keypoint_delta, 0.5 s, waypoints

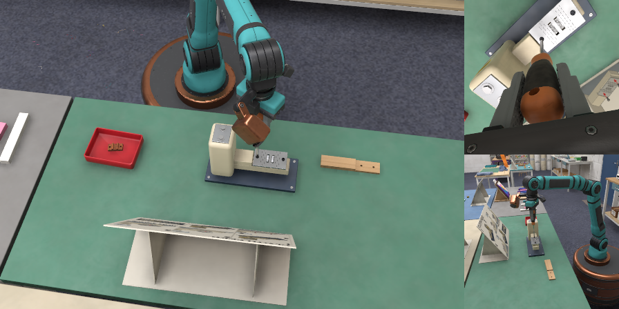R 49 1056 797, 0 100 0, 80 0 -60, 33. Camera 1295, -2 83 55, 100 2 0

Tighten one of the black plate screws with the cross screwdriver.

R502503500526499483472499516
